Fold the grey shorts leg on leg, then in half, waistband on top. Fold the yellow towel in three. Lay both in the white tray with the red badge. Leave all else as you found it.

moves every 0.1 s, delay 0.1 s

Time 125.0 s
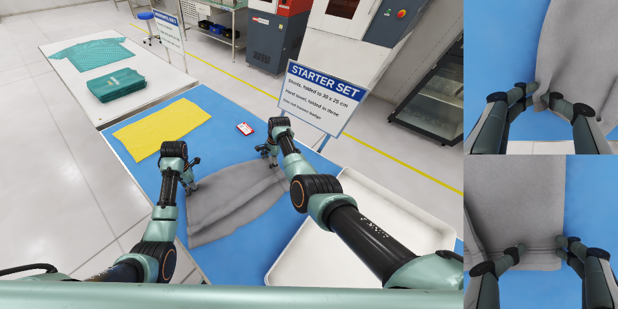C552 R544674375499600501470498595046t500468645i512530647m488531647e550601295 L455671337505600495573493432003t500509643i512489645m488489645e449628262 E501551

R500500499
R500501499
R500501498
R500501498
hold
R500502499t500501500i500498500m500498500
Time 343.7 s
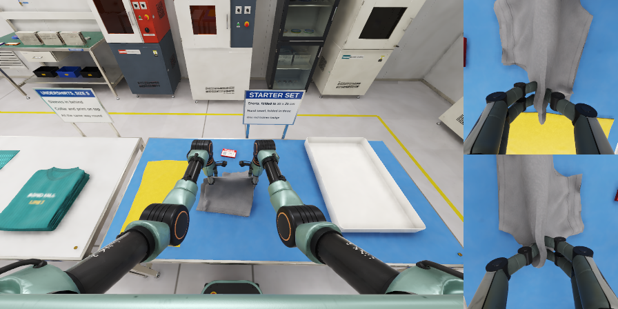C551 R525685363489599503502497600001t500491643i512509645m488510645e542614282 L476685364512599503499503400006t500511643i512488645m488489645e457613284 E500550

R500482502501499505500 L499481503501500496500
R501480503501500505500 L499480503501501496500
R501479505502500504500 L500479505501501496500
R500479507502500503500 L499479506502500496500
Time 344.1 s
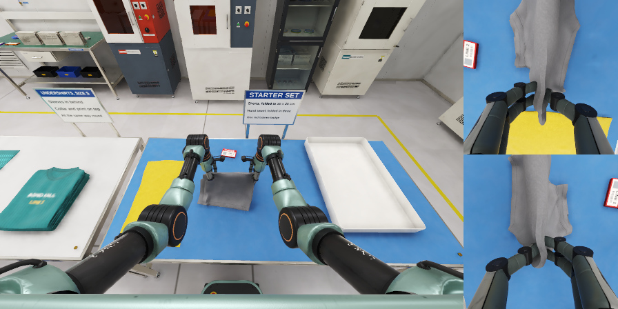C551 R525677365482598505502496600001t500491643i512509645m488510645e544614282 L476678366518598505498505400006t500511643i512488645m488489645e455613284 E500550

R500481508502500502500 L499480508502500497500
R500483509503500501500 L500483510503500499500
R500484512505500500500 L500483513504500500500
R500484516507500499500 L500484515506500501500
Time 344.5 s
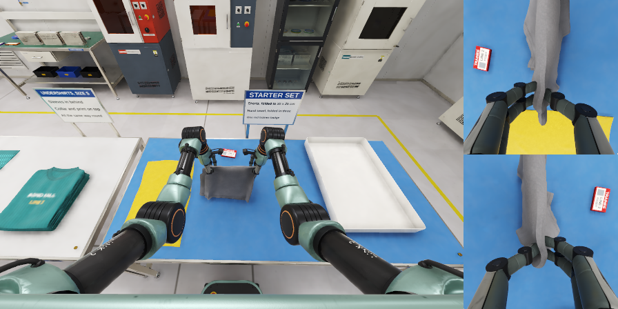C551 R525670369480598509502491600001t500491643i512509645m488510645e544613284 L476670370520598508499509400006t500511643i512488645m488489645e455612286 E500550

R500485518508500498500 L500485517508499502500
R500486519509500497500 L501486519509499503500
R500488519509501496500 L501488520509499504500
R500490520510501496500 L500490520510500503500
